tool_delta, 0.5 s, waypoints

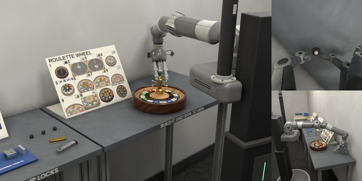R 136 679 2092, 0 100 -2, 15 -2 -99, 21, tips 0 -23 158, 30 123 159, 0 21 160, -30 125 157. Base. Camera 701, 0 35 94, 100 0 0

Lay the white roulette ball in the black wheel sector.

R500500514500500500501t500500500i500503497m500500500r500500500 B500500500
